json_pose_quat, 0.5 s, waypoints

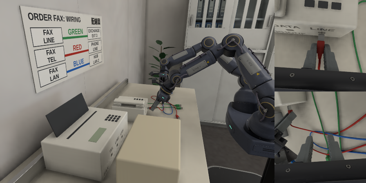R 587 -95 81, -1 71 -70, 1 -70 -71, 28. L 610 79 46, 50 4 -87, 9 -100 0, 13. Base. Camera 459 1021 492, 24 -91 -34, -97 -26 2
{"right": {"position": [0.587, -0.095, 0.081], "rotation": [0.384, -0.923, -0.006, 0.004], "gripper": 0.028}, "left": {"position": [0.610, 0.079, 0.046], "rotation": [0.011, -0.965, -0.043, -0.259], "gripper": 0.013}, "base": [0.000, 0.000, 0.000]}

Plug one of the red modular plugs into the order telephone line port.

{"left": {"position": [0.617, 0.080, 0.046], "gripper": 0.000}}
